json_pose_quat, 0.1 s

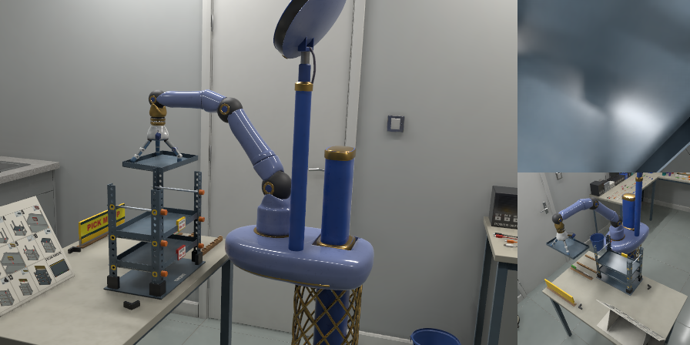R 599 -93 327, 1 0 -100, 100 0 1, 142, tips 0 -96 132, 96 55 129, -96 55 129. Base. Camera -496 1843 738, 32 -93 -20, -94 -33 3
{"arm": {"position": [0.599, -0.093, 0.327], "rotation": [0.002, 0.707, 0.707, 0.003], "gripper": 0.142, "thumb": [0.000, -0.096, 0.132], "index": [0.096, 0.055, 0.129], "middle": [-0.096, 0.055, 0.129]}, "base": [0.000, 0.000, 0.000]}

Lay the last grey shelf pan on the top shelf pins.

{"arm": {"position": [0.574, -0.095, 0.365], "rotation": [0.000, 0.708, 0.706, 0.000], "thumb": [0.000, -0.133, 0.096], "index": [0.098, 0.073, 0.110], "middle": [-0.097, 0.073, 0.111]}}
